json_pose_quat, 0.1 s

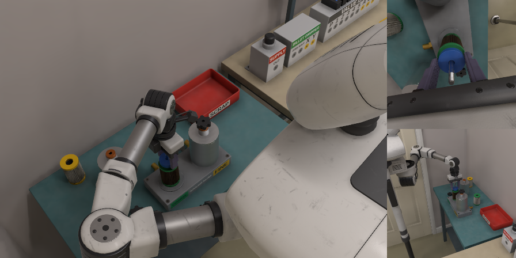R 600 16 157, 0 0 -100, -100 8 0, 47. Base. Camera 63 400 1091, 46 -42 -78, -71 -70 -4
{"arm": {"position": [0.600, 0.016, 0.157], "rotation": [0.000, -0.678, 0.735, 0.000], "gripper": 0.047}, "base": [0.000, 0.000, 0.000]}

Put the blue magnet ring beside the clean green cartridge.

{"arm": {"position": [0.600, 0.016, 0.171], "gripper": 0.037}}
